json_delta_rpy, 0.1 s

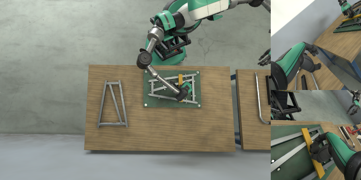R 526 -228 78, -1 -2 -100, -28 96 -2, 38, tips 15 21 124, 24 74 125, 6 74 125, -10 40 59, -21 39 54. L 583 357 169, 27 -33 -91, -58 70 -42, 36, tips 15 -21 124, 23 -72 126, 6 -73 126, -10 -41 66, -21 -40 59. Base. Camera 527 -625 1200, -11 5 -99, 40 92 0

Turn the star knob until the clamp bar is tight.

{"right": {"position": {"x": -0.3, "y": -0.3, "z": -0.5}, "rotation": {"roll": 0.0, "pitch": -0.3, "yaw": -11.4}, "grip": 0.24, "thumb": {"thumb_x": -0.5, "thumb_y": -2.6, "thumb_z": 1.0}, "index": {"index_x": 0.1, "index_y": 1.0, "index_z": 0.5}, "middle": {"middle_x": 0.0, "middle_y": 1.0, "middle_z": 0.5}, "ring": {"ring_x": 0.1, "ring_y": 0.9, "ring_z": -1.4}, "little": {"little_x": -0.4, "little_y": 1.5, "little_z": -0.8}}}
